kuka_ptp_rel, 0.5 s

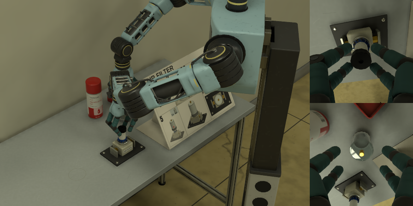R joints 76 40 -113 86 80 -58 -148, 472 -211 948, -1 0 -100, -95 -32 1, 63, tips 19 -40 131, 19 40 131, -19 40 131, -19 -40 131. L joints 62 9 -99 74 -114 71 -65, 432 -7 935, 0 0 -100, -71 -70 0, 28, tips 18 22 130, 19 -22 131, -19 -22 131, -19 23 131. Torso joints 912. Base. Camera 48 1472 2161, 14 -80 -59, -98 -18 1

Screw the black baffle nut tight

R: GRIP(63.7)
L: PTP_REL {A1 -4.86, A2 0.04, A3 6.89, A4 -0.42, A5 -5.78, A6 4.22, A7 60.80}
L: GRIP(27.9)
